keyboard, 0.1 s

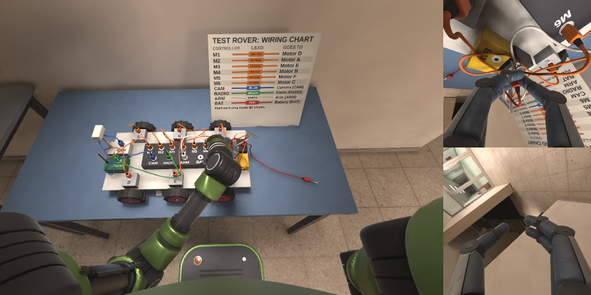R 857 438 32, 87 44 22, -50 78 38, 26, tips 0 -22 146, 12 21 147, -12 21 147. L 28 684 398, 31 81 50, -63 -22 75, 0, tips 0 10 145, 12 2 142, -12 -13 146. Base. Head -1 60. Camera 1647, 0 87 50, 100 0 0

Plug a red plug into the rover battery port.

L> d6 r1 s2
